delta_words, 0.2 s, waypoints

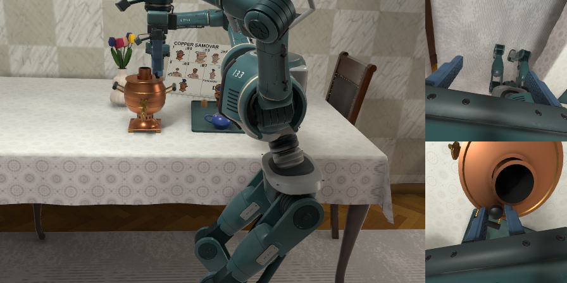R -208 441 1865, 0 100 0, -64 0 77, 30. L -124 235 1122, 0 100 0, -10 0 100, 110. Base. Camera 1466, 2 37 93, 100 -5 0

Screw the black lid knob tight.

R right 0 tipaway 0 L right 0 B500500500
